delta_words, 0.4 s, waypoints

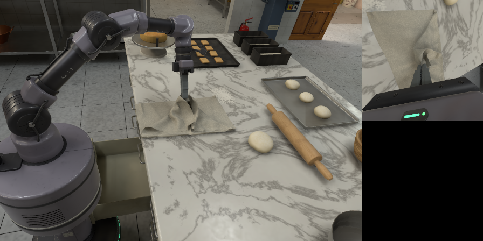R 65 559 811, 11 91 -40, 22 -42 -88, 2. Camera 1533, 6 65 76, 100 -9 0

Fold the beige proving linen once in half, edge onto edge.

R right 11 up 61 near 45 tipaway 5 tipleft 2 close 2
